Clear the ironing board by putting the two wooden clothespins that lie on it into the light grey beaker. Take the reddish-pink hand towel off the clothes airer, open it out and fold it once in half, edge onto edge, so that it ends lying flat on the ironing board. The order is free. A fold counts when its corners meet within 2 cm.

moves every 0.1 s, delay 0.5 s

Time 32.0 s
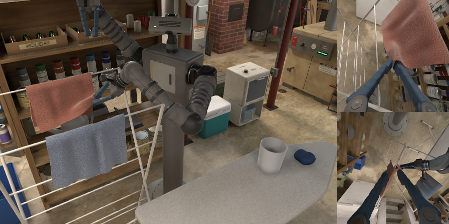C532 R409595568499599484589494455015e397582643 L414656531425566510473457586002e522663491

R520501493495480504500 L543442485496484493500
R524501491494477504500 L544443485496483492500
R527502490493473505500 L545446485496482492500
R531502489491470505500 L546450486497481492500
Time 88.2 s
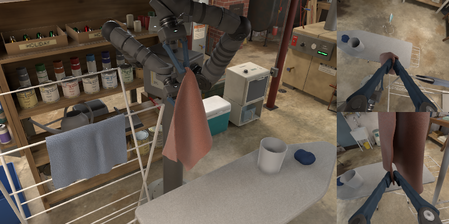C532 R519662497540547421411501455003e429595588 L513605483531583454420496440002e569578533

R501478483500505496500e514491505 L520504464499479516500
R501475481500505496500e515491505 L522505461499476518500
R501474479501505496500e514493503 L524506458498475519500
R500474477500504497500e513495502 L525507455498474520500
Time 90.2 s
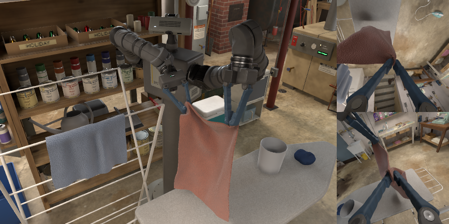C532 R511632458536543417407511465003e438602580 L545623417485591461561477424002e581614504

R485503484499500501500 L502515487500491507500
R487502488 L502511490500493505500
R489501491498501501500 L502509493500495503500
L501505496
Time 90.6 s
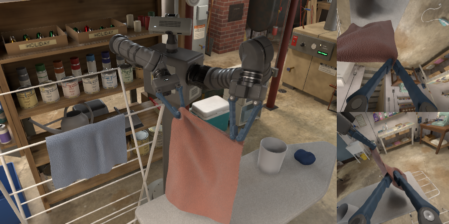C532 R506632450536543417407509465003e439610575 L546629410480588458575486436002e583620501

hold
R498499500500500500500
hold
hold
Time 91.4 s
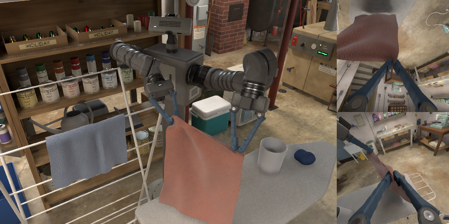C532 R501634445535543417407507465003e439615572 L547633406478587456582493443002e583624500

hold
hold
hold
hold
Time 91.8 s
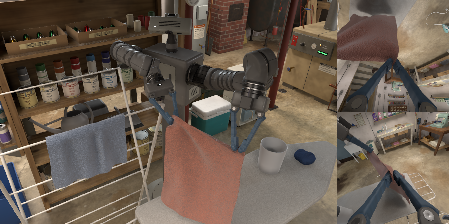C532 R501634445535543417407507464003e439615572 L547633406478587456582493443002e583624500

hold
hold
hold
hold
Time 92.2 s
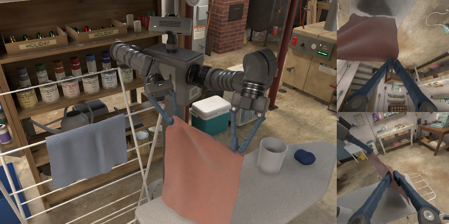C532 R501634445535543417407507464003e439615572 L547633406478587456582493443002e583624500

hold
hold
hold
hold
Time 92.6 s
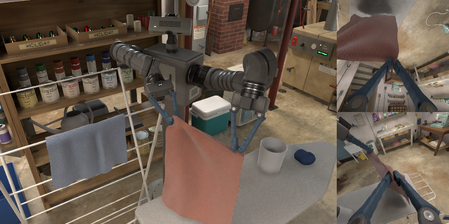C532 R501634445535543417407507464003e439615572 L547633406478587456582493443002e583624500

hold
hold
hold
hold
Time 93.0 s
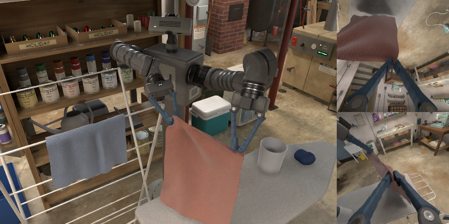C532 R501634445535543417407507464003e439615572 L547633406478587456582493443002e583624500

hold
hold
hold
hold
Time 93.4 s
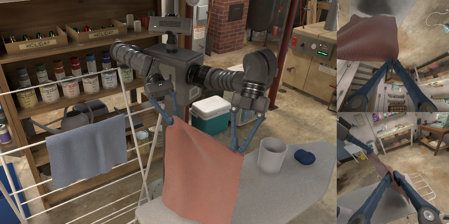C532 R501634445535543417407507464003e439615572 L547633406478587456582493443002e583624500

hold
hold
hold
hold
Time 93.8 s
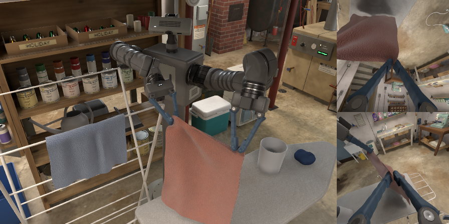C532 R501634445535543417407507464003e439615572 L547633406478587456582493443002e583624500

hold
R501500503500500501500 L503501502499500500500
R503501506500499501500 L505503505
R508503511501498503500 L510505510500500501500
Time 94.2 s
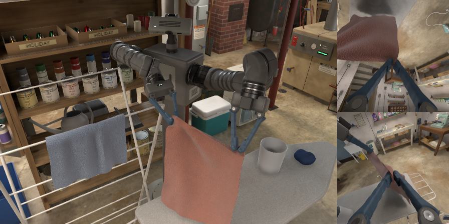C532 R501634445535543417407507464003e439615572 L547633406478587456582493443002e583624500

R511505516502497504500 L513507515500500502500
R516508521503495506500 L518510521501500503500
R520511526504494507500 L522513526501500503500
R524515531505493508500 L525517531502500503500
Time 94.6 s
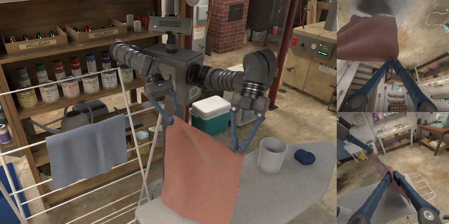C532 R502634445535543417407507464003e439615572 L547634407477587456582493443002e585625500

R527518534505492509500 L527520533502500503500
R528522535505492508500 L528524534502500503500
R528525533504492506500 L528526534
R525529531503492503500 L526530532502501501500
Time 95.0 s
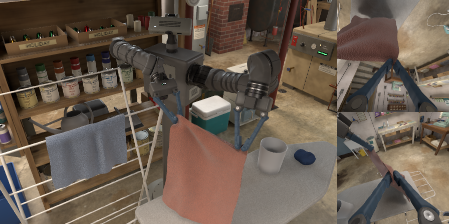C532 R507636451537547420408503460003e439612574 L552637413475586456583495444002e594631504

R523532529502493501500 L524533530
R521535527500493498500e490504500 L521537527502502500500
R519537524499494497500e490505499 L519539526502502499500
R516540523498495495500e489506498 L517541525502502499500
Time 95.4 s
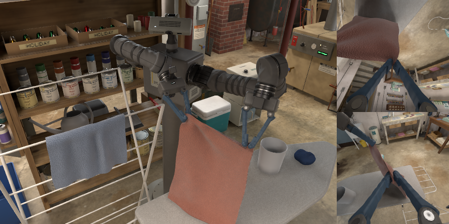C532 R517644463539555426413496451003e439608576 L562645425472586457583499444002e607641510

R514541523498495494500 L515542524503502499500e518531523
R513541523499495495500 L514543524503502499500e515531523
R511539523500495496500 L512544525503502498500e514531523
R510538524502495498500 L511544526504502498500
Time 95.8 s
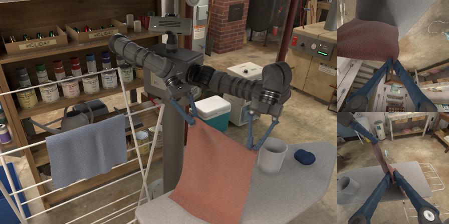C532 R524654471544555429416497446003e437608576 L569655433472586458582499443002e617652519

R508536524503496500500 L510544528504502497500
R508535524505496502500 L510543528505503497500
R507534524506496503500e502504498 L510543529505503497500
R507533525506496504500 L510543530505503497500
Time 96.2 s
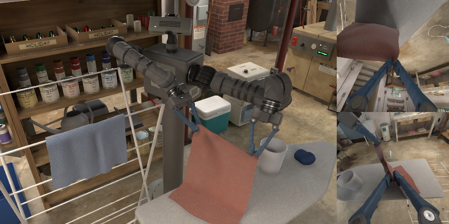C532 R528668478551551431419501441003e433612575 L574669441472587460582500442002e622662527

R506533525506496504500 L510543530505503497500e508523527
R506531524506496504500 L509540528504503497500e506522525
R505529521506496504500 L508537525504503498500
R505526519506496503500 L506531521504502498500
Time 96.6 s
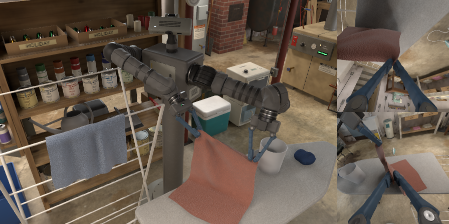C532 R531680486553555435422503438003e431618573 L577684450474590465580500441002e627670535

R505522516505497502500 L505527517503502498500
R504517512504498502500 L504520512
R503514509 L503515509502501499500
R499500498500500500500 L498496495500500500500
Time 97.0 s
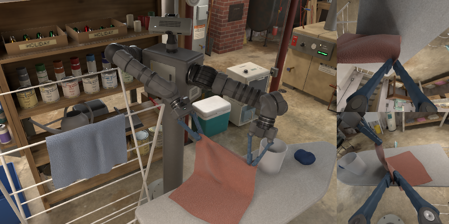C532 R533690493553561441424503435003e433618572 L581697459476592469579500439002e629678544

L498492492
R500500498
hold
hold
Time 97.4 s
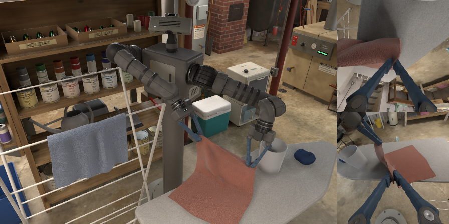C532 R534694497553563444425504433003e434618572 L582704464477593472578501438002e630681550

R500501499e502497501
Re504494502
hold
Re505491503
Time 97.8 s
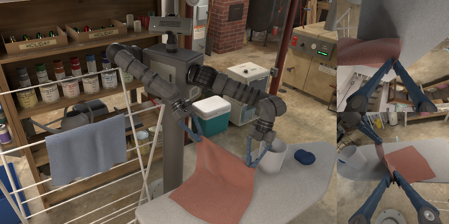C532 R534693496553563444425503433003e434618572 L582702463477593471579501438002e630679548

L500500500
L500501500500500500500
hold
L500500500
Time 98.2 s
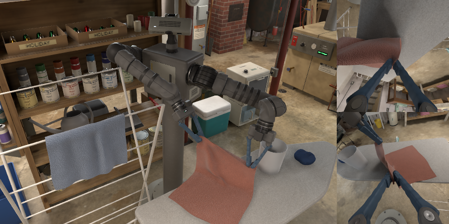C532 R534694496553563444425504434003e435617572 L582702462477593471578501438002e630679548

R500500500
hold
hold
hold
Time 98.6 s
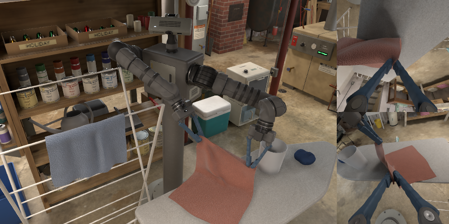C532 R534694496553563444425504434003e436615573 L582702462477593471578501438002e630679548

hold
hold
hold
L498500498
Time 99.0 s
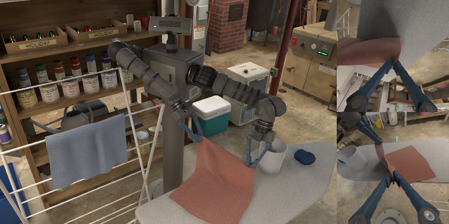C532 R534694496553563444425504434003e437615573 L582702462477593471578501438002e630679548

L495500496
L490501492
L486501488501500499500
L482501483
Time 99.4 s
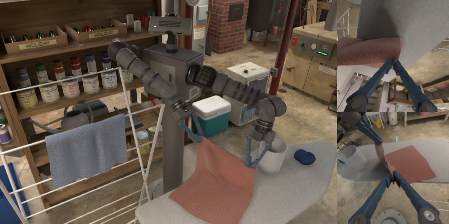C532 R534694496553563444425504434003e437615573 L582702462477593471578501438002e630679548

L478500480501500498500
L477501479
L476501479500500498500
L478501481501500499500e490488476
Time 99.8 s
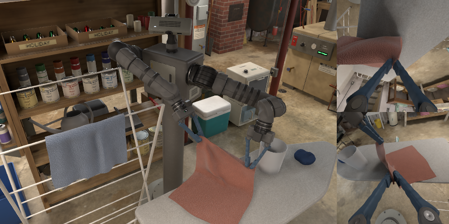C532 R534694496553563444425504434003e437615573 L579702460477593472578501438002e629678545

L480500483
L485500487
R500500500500500500532 L490500491
L494500495500500500500
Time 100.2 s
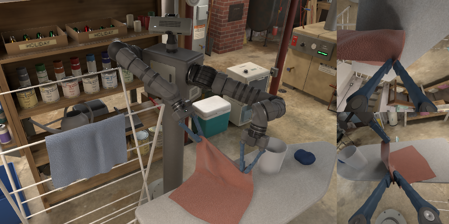C532 R534694496553563444425503434003e437615573 L571702453479594473578500438002e627673537

L498500498
hold
hold
L500500500
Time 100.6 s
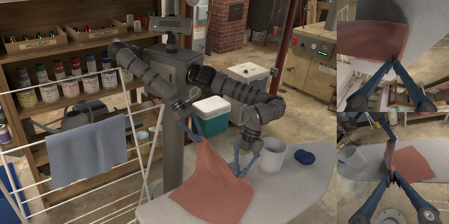C532 R534694496553563444425504434003e437615573 L566702449480594474578499438002e624669530

hold
hold
hold
hold
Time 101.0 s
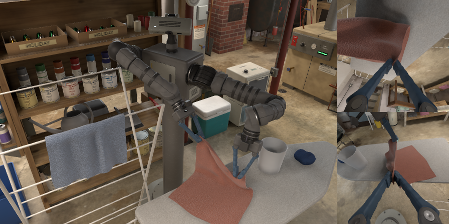C532 R534694496553564444425503434003e437615573 L565702448480594474578499438002e624669530

hold
R499497501
R498494503500500500535
R496488505
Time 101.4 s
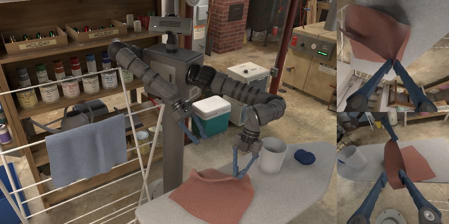C532 R534694496553563444425504434035e437615573 L565702448480594474578499438002e624669530

R494483507
R492475509500501500500 L499502498
R491469512500502500500e493472518 L497504496
R491463515500503500500e494468522 L494507493501500499500
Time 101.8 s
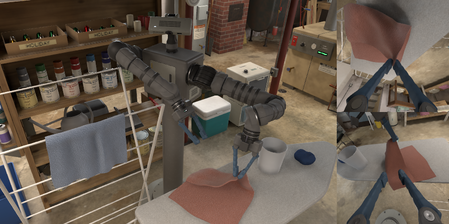C532 R534693496553563444425504434035e436614573 L565702448480594474578499438002e624669530

R491459518500504500500e495466525 L491510490
R493457519501506500500e496466526 L487514486501500499500
R494457519501507500500e498467527 L485518483501500499500
R495462517500507500500 L483519480501500498500
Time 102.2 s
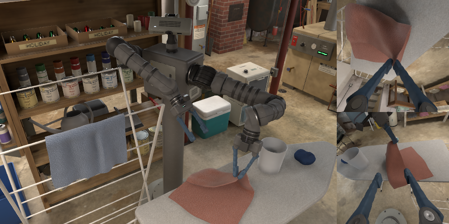C532 R531684499552563443424503435070e434609577 L565703447480594474578499438002e624668530

R496468516500506500500 L483520479
R497476511500504500500 L482520478500500498500
R498483508500503500500 L482521478500500498500
R499490504 L482521478501501498500
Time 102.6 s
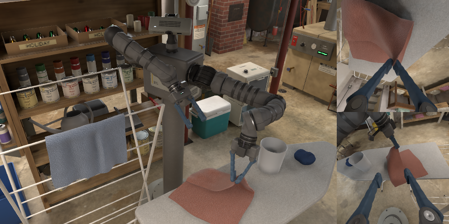C532 R529670506548563440420504440070e432597585 L560708443481595476578499438002e621665525

L482521478
L485521478501500499500e478486478
L488520478501500499500
L492520478
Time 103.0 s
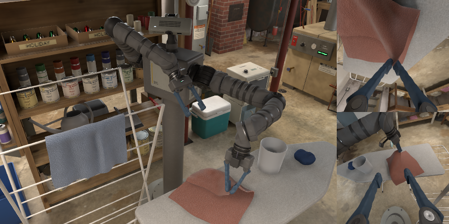C532 R528662509545563437417504444070e432591591 L555714436484596476578498438002e616657518

L496518477500500499500
L501517476500500498500
L504516477
L507516478
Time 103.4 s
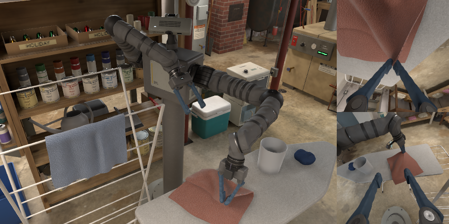C532 R528661510545563437417503445070e432590592 L550721429486597478578498437002e608651510

L508514481500500499500
L508512485
L508509488
L506506492
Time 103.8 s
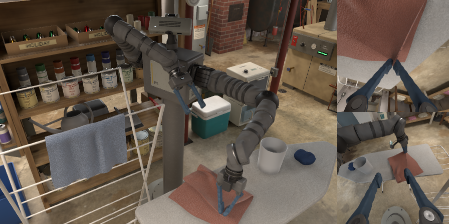C532 R528661510545563437417503445070e432590592 L549727421487597479578497437002e601650505

L505503495
L503502498
hold
hold
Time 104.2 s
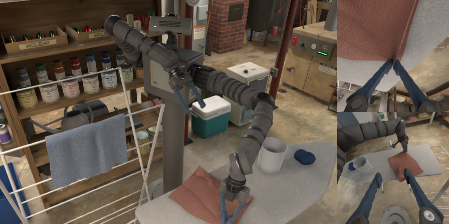C532 R528661510545563437417503445070e432590592 L552732415488597480578496437002e597650501

hold
hold
hold
hold
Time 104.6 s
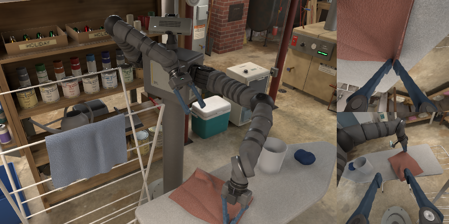C532 R528661510545563437417503445070e432590592 L553732414488597479578496437002e596650501

hold
hold
hold
hold
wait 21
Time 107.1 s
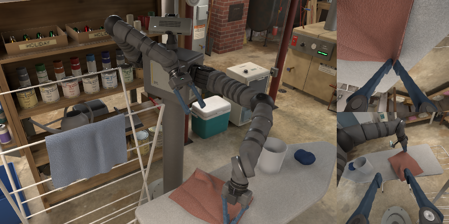C532 R528661510545563437417504445070e432590592 L553732414488597479578496437002e596650501

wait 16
L499502498
L498504497
L497506496
L497505496500500500523
L497504497
hold
hold
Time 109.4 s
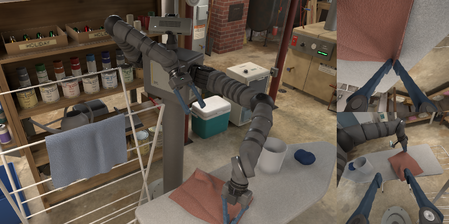C532 R528661510545563437417504445070e432590592 L553733414488597479578496437002e596650501

hold
hold
hold
L501497499
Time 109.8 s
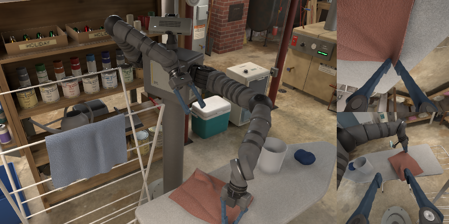C532 R528661510545563437417504445070e432590592 L552735413488597480578496437025e594651500

L503494498
L504487497
L505482498500500500490
L502476500500501500475
L498473505501503499500
L490475515502506499500
L482480526502508498500
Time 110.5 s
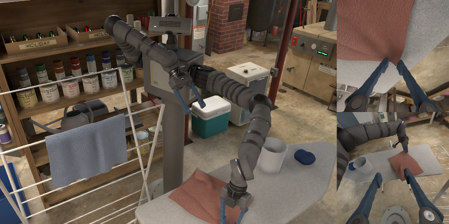C532 R528661510545563437417504445070e432590592 L552733412488597479578496437025e594650500

L474488538503511498500
L468496547503513497500
L465500552504515497500
L464503554504516497500
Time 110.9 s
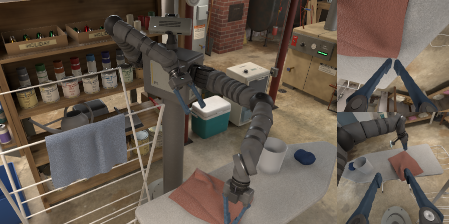C532 R528661510545563437417504445070e432590592 L553725413488597480577496436000e596648501

L463503554504516498500
L463504555504517498500
L463503554504517498500
L464503554505516497500
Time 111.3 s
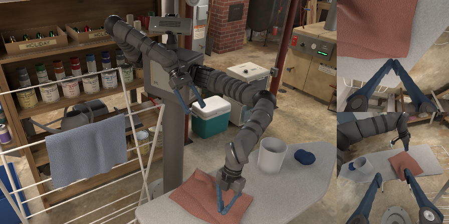C532 R528661510545563437417504445070e432590592 L543722428489598485566496425000e600648504

L466503549504515497500
L470503544504513498500e490493494
L477502534503510499500
L484501524503507499500
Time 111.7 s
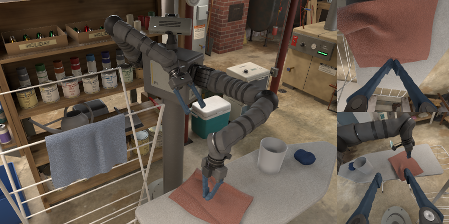C532 R528661510545563437417504445070e432590592 L532723444489599489552497415000e602649505

L492501513
hold
hold
hold
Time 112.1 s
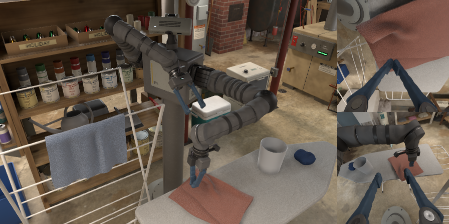C532 R528661510545563437417504445070e432590592 L520724461491600495536499407000e599647503

hold
L500504500
L499509500
L499518500
